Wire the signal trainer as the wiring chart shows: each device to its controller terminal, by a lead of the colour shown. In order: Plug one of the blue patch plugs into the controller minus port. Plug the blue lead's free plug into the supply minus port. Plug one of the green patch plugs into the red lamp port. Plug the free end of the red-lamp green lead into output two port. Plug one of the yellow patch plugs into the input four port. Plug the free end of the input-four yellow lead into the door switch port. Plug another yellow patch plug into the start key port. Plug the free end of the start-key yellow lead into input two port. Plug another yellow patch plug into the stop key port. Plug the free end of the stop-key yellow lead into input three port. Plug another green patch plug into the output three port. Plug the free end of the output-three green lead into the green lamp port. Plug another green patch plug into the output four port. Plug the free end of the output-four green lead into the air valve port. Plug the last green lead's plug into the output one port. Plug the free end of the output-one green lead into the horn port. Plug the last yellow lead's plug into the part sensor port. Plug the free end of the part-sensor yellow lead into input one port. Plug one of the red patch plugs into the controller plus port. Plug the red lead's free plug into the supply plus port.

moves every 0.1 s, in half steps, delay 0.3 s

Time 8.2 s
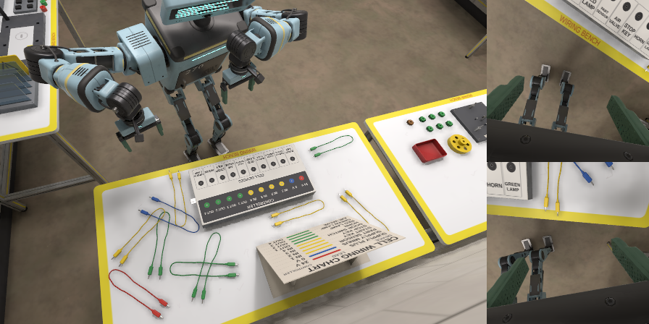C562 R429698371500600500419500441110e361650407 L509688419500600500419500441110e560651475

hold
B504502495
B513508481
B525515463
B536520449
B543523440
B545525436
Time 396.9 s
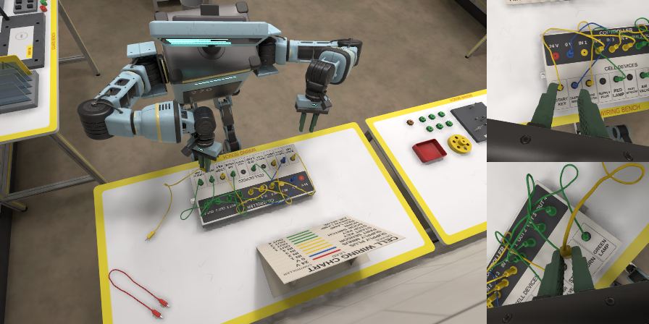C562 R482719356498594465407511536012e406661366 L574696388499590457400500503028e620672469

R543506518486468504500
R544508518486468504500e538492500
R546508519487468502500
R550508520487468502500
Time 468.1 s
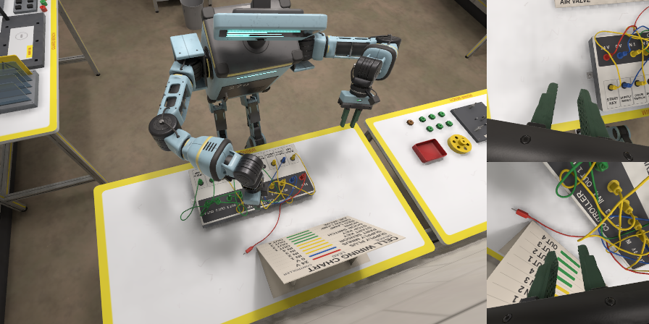C562 R530718322525596486520509598028e451680369 L615696395499590457400500503028e661671476

R481508473502530488500
R485508476499528489500
R486506479499526489500
R487504481501522492500
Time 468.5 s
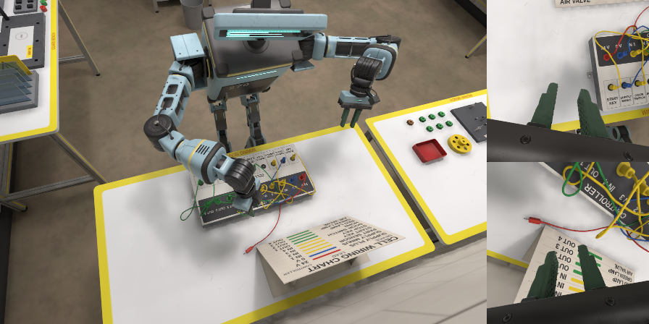C562 R526720316529594480544506590028e447682369 L615696395499590457400500503028e661671476

R490504484502518494500
R494504487499512496500
R494504492499508496500
R495502496501506498500
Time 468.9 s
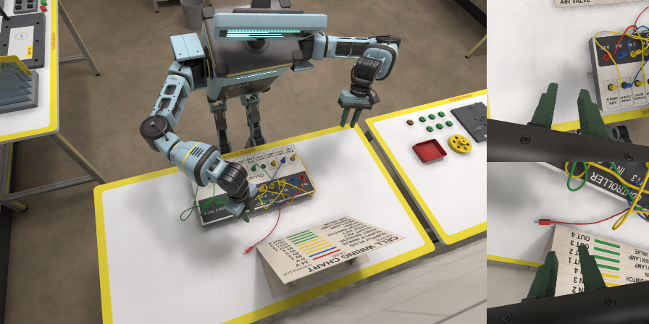C562 R523721311531591474561502579028e444684370 L615696395499590457400500503028e661671476

hold
hold
B501500500
B508503500
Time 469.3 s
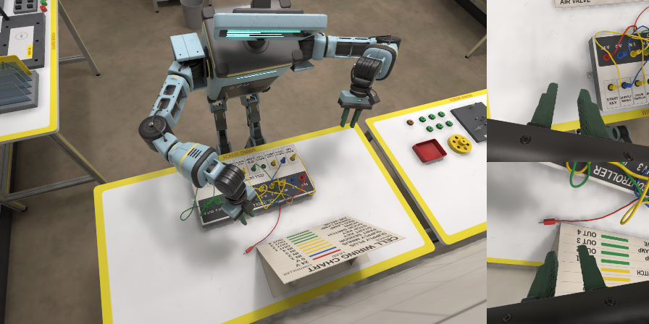C562 R521722309532591472567500574028e443684370 L615696395499590457400500503028e661671476

B519506500
B525508500
B521507500
hold
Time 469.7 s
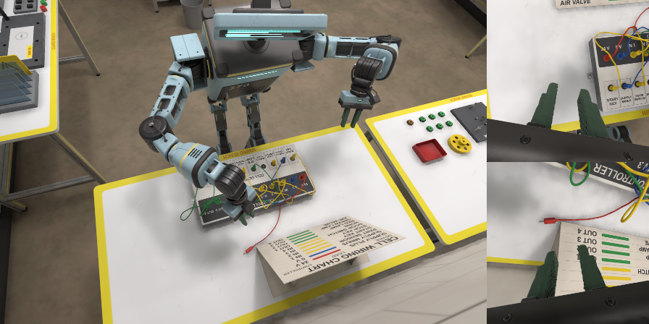C562 R522721308532590472567500574028e443684369 L616696394499590457400500503028e662671475

hold
hold
hold
hold
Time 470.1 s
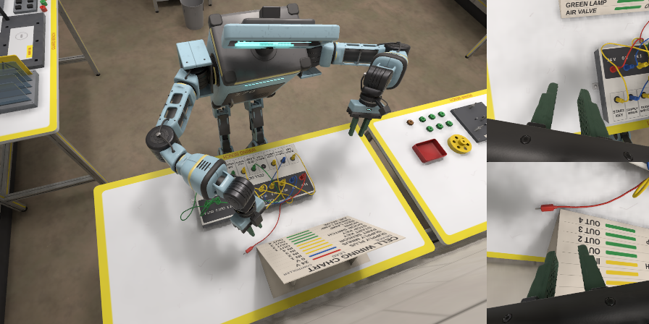C562 R528722301531591472567500574028e449684362 L622697386499591458400500503028e667671468

hold
hold
R499498502
hold
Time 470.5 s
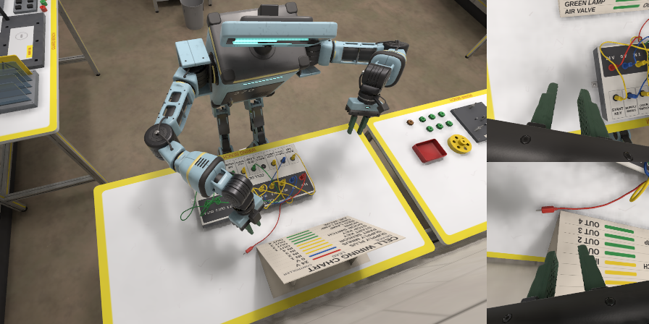C562 R527722302532591472567500574028e448684363 L621697387499590457400500503028e667671469

hold
R500512494500502500480e503512497 Le499510496
R498522487500504500500
R498534480500506500500
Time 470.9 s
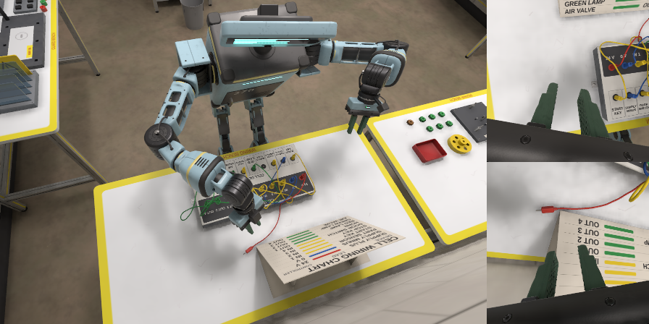C562 R527722302532591472567500574028e448684362 L621696387499590457400500503028e667671469

R501534477498508499500
R498548474500510500500
R497552470500510500500
R498558468500510500500
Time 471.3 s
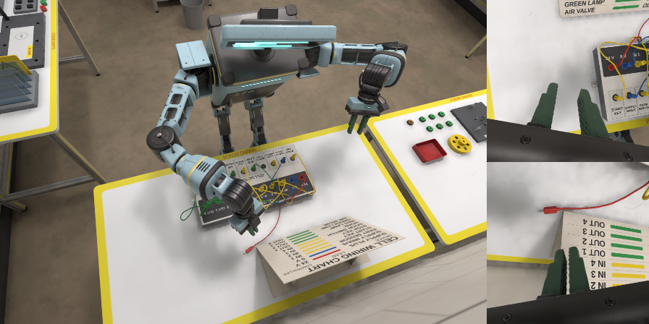C562 R527727299531591471569500572006e449687362 L621696387499590457400500503028e667672468

R498562466500512500500
R500562466499512502500
R502562469499510502500
R507556477498506499500
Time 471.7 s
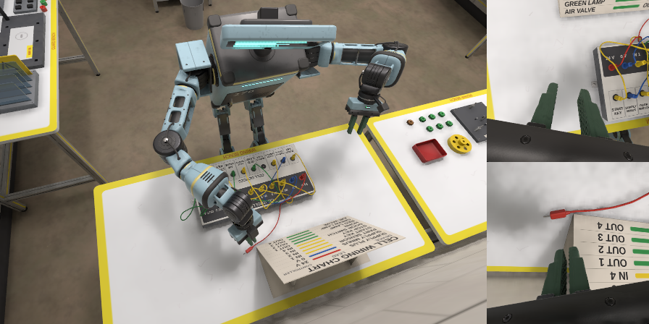C562 R526739292528591469575500566006e453692361 L621696387499590457400500503028e667672468

R509554484
R509546490
R510540495
R505532497
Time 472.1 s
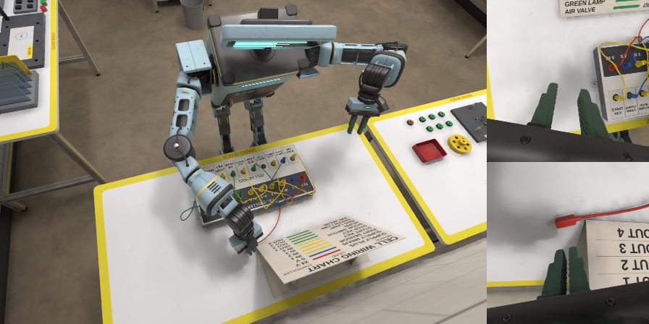C562 R527752286526591467579500562006e460698361 L621696387499590457400500503028e667672468

R503528499
R501518498
R500512500
R497506503
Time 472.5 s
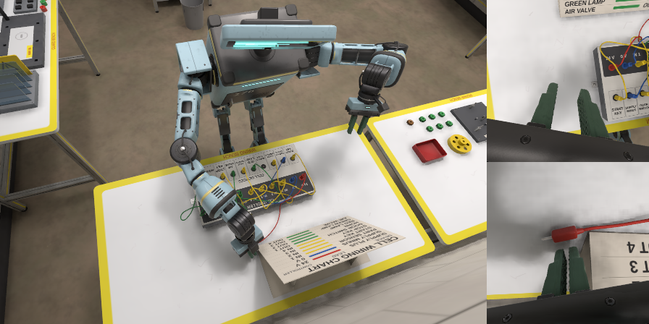C562 R529760285526591467579500562006e465702362 L621696387499590457400500503028e667672468

R496502507
R493500508
R490502512
R490502512
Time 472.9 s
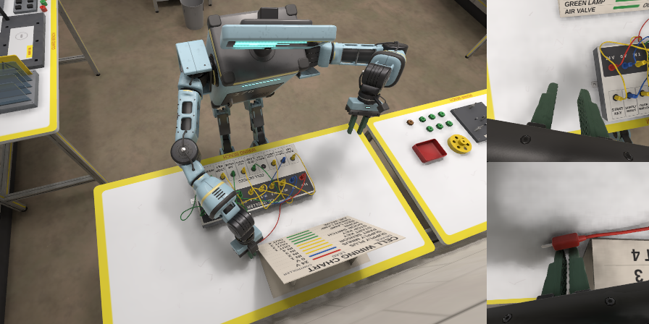C562 R529762285526591467579500562006e465703362 L621696387499590457400500503028e667672468

R490502512
R490500512
R490500512
R491500510
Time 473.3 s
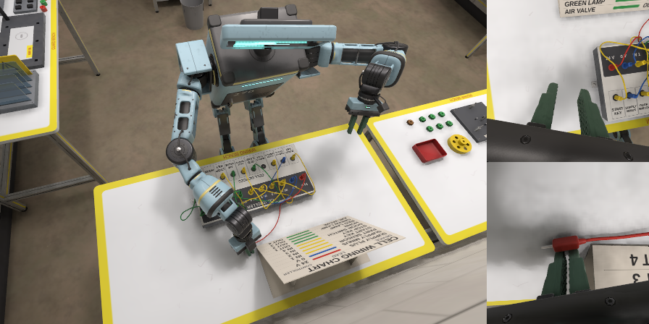C562 R526763288526591467579500562006e460704362 L621696387499590457400500503028e667672468

R493500510
R495500509
R496500507
hold
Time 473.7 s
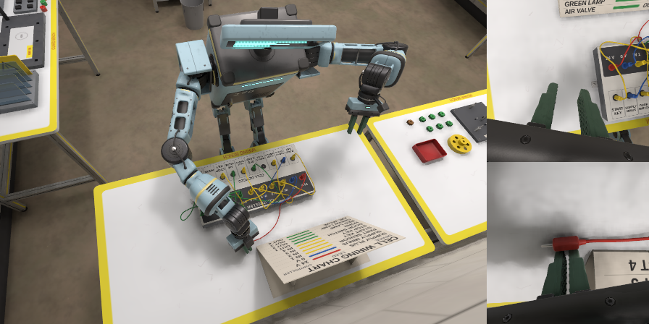C562 R525762290526591466579500562006e457704362 L621696387499590457400500503028e667672468

hold
hold
R501494498
R501486498
R503474499500502500500
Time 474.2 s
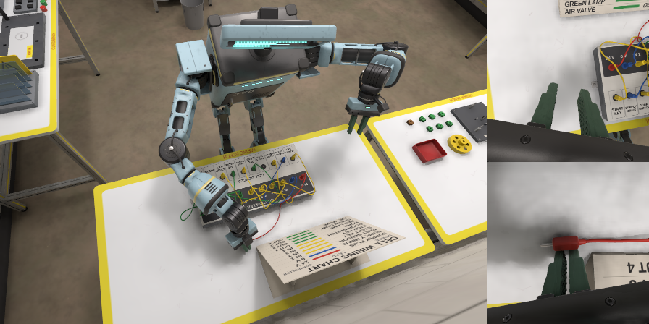C562 R524762291526591467579500562006e455704363 L621696387499590457400500503028e667672468

R502464501500506500520
R498456506498512499500
R494450511496518501500
R491448514496522501500
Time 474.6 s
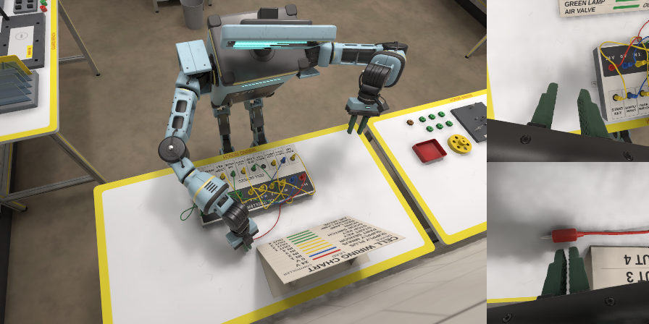C562 R524758291526591466579500561006e455702362 L621696387499590457400500503028e667672468

R493450515496526501500
R496464511496528501500
R501478509494528500500
R503488505494530500500e509486497
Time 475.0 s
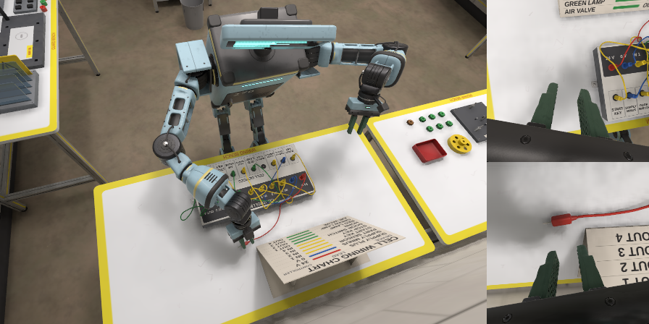C562 R523748293520590460587502549026e451697362 L621696387499590457400500503028e667672468

R501490504496530501500
R501492503496528501500
R501496503494528500500
R503498503494530500500
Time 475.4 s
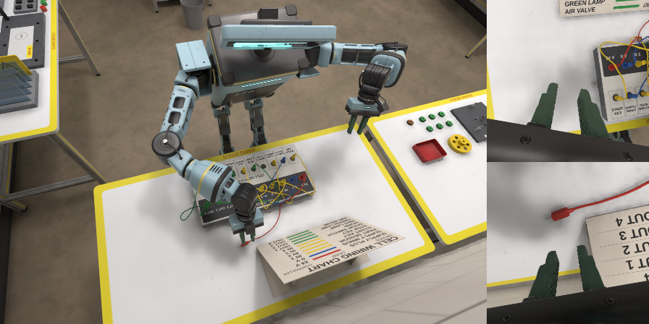C562 R523742295509588452597504525026e452693362 L621696387499590457400500503028e667673468

R503498503493530502500
R501498503495528503500
R503498503496528501500
R501498503494530500500
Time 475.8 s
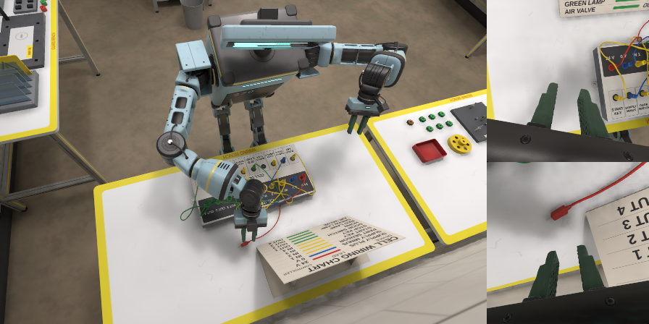C562 R523742296499585448600504506026e455693361 L621696387499590457400500503028e667673468

R503498503494530500500
R503498503494530500500
R503498503494528500500
R503500505494528500500
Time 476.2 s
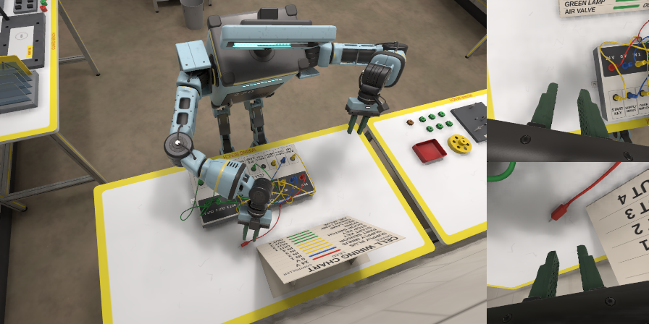C562 R524741296487583446599505484026e461693361 L621696387499590457400500503028e667673468

R501500504496530501500
R501502503496530501500
R503504503493528502500
R503508505493528502500
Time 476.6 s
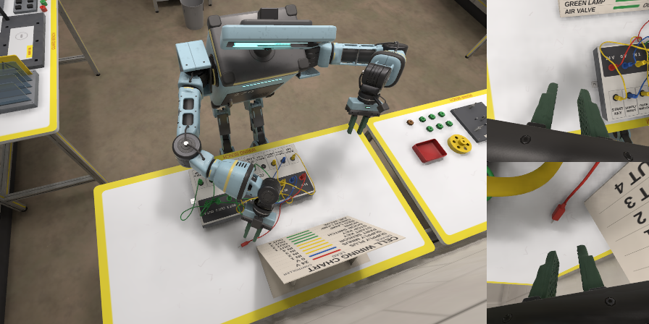C562 R524741297475581446593503462026e468694360 L621696387499590457400500503028e667673468

R501512504496528501500
R499522504496524501500
R501534503496518501500
R501538503496514499500
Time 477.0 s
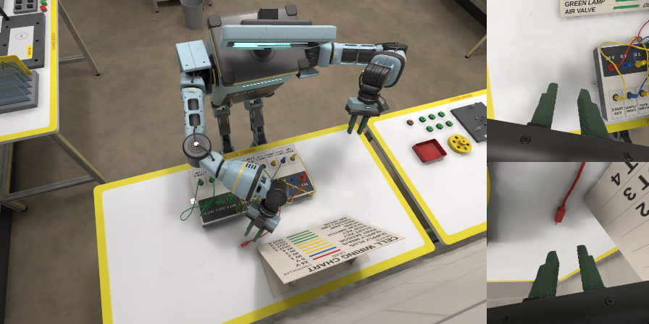C562 R525742298463578450582502443026e476695361 L621696387499590457400500503028e667673468

R499536502498510499500
R498528499500506500500
R500520500500504500500
R500510500
